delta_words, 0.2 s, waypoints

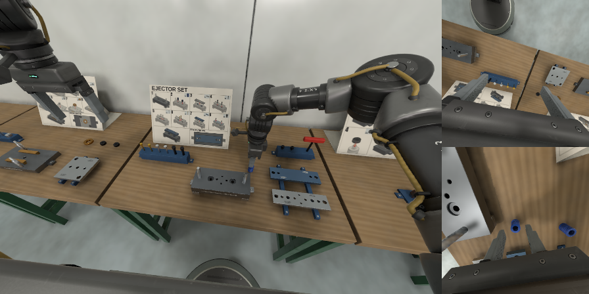R 132 502 408, 0 100 0, 14 0 99, 42. L -361 216 321, 0 100 0, -100 0 9, 110. Base. Camera 577, 0 72 70, 100 0 0

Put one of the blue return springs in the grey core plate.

R right 5 down 10 near 3 tipaway 0 L right 0
